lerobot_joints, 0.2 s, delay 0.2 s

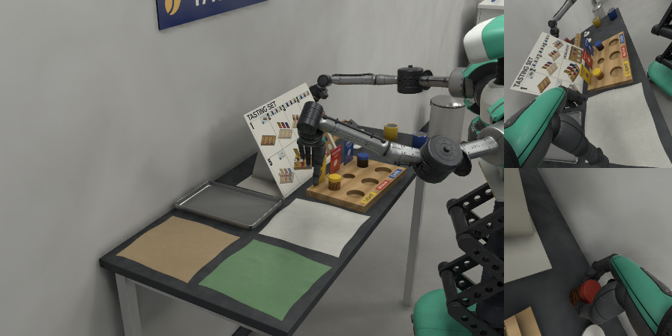R joints 89 41 -80 33 99 -51 -27, 712 -434 861, 1 0 -100, 98 21 0, 33, tips 15 22 124, 24 68 125, 7 71 125, -10 40 63, -21 39 57. L joints 91 39 -48 48 98 -107 -76, 595 307 1022, 0 0 -100, 0 100 0, 96, tips 15 12 123, 21 -106 124, 4 -106 125, -13 -107 122, -28 -104 102. Torso joints 210. Base. Camera 523 1688 1676, 16 -89 -42, -99 -17 -3
{"right_j1.pos": 89.1, "right_j2.pos": 41.2, "right_j3.pos": -79.7, "right_j4.pos": 32.9, "right_j5.pos": 98.7, "right_j6.pos": -50.8, "right_j7.pos": -27.1, "right_grip.pos": 34, "right_thumb_x.pos": 15.1, "right_thumb_y.pos": 21.5, "right_thumb_z.pos": 124.1, "right_index_x.pos": 23.8, "right_index_y.pos": 67.7, "right_index_z.pos": 125.2, "right_middle_x.pos": 6.7, "right_middle_y.pos": 71.0, "right_middle_z.pos": 125.1, "right_ring_x.pos": -9.5, "right_ring_y.pos": 39.9, "right_ring_z.pos": 63.1, "right_little_x.pos": -20.6, "right_little_y.pos": 38.9, "right_little_z.pos": 56.7, "left_j1.pos": 91.3, "left_j2.pos": 39.2, "left_j3.pos": -48.0, "left_j4.pos": 48.0, "left_j5.pos": 98.1, "left_j6.pos": -106.6, "left_j7.pos": -76.3, "left_grip.pos": 100, "left_thumb_x.pos": 15.1, "left_thumb_y.pos": 12.0, "left_thumb_z.pos": 123.1, "left_index_x.pos": 21.1, "left_index_y.pos": -105.7, "left_index_z.pos": 124.2, "left_middle_x.pos": 4.0, "left_middle_y.pos": -106.2, "left_middle_z.pos": 125.3, "left_ring_x.pos": -12.5, "left_ring_y.pos": -106.9, "left_ring_z.pos": 121.6, "left_little_x.pos": -28.1, "left_little_y.pos": -104.4, "left_little_z.pos": 102.2, "t1.pos": 210.1, "forward.pos": 0.0, "left.pos": 0.0, "turn_left.pos": 0.0}

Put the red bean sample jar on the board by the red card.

{"right_j1.pos": 91.3, "right_j2.pos": 42.5, "right_j3.pos": -79.6, "right_j4.pos": 35.0, "right_j5.pos": 97.3, "right_j6.pos": -53.1, "right_j7.pos": -25.2, "right_grip.pos": 19, "right_thumb_x.pos": 16.1, "right_thumb_y.pos": 34.0, "right_thumb_z.pos": 122.1, "right_index_x.pos": 23.1, "right_index_y.pos": 62.3, "right_index_z.pos": 124.2, "right_middle_x.pos": 5.8, "right_middle_y.pos": 63.9, "right_middle_z.pos": 123.3, "right_ring_x.pos": -9.5, "right_ring_y.pos": 40.0, "right_ring_z.pos": 59.1, "right_little_x.pos": -20.6, "right_little_y.pos": 39.6, "right_little_z.pos": 53.0, "left_j1.pos": 91.3, "left_j2.pos": 39.2, "left_j3.pos": -48.0, "left_j4.pos": 48.1, "left_j5.pos": 98.1, "left_j6.pos": -106.6, "left_j7.pos": -76.3, "left_grip.pos": 100, "left_thumb_x.pos": 15.1, "left_thumb_y.pos": 12.0, "left_thumb_z.pos": 123.1, "left_index_x.pos": 21.1, "left_index_y.pos": -105.7, "left_index_z.pos": 124.2, "left_middle_x.pos": 4.0, "left_middle_y.pos": -106.2, "left_middle_z.pos": 125.3, "left_ring_x.pos": -12.5, "left_ring_y.pos": -106.9, "left_ring_z.pos": 121.6, "left_little_x.pos": -28.1, "left_little_y.pos": -104.4, "left_little_z.pos": 102.2, "t1.pos": 210.1, "forward.pos": 0.0, "left.pos": 0.0, "turn_left.pos": 0.0}
